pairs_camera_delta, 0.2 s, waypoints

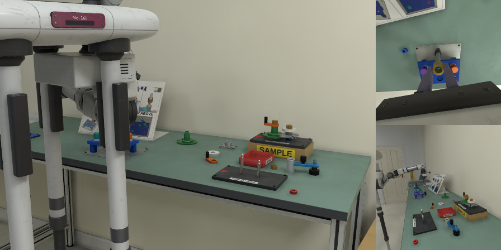R -272 -72 1814, -1 98 21, 94 8 -33, 26. Base. Camera 500, 1 -98 -21

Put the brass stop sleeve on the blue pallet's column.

position x=+0 y=+5 z=+2 rotation rx=+0.2 ry=+0.0 rz=+0.0 grip=-26 | base forward=+0 left=+0 turn_left=+0.0
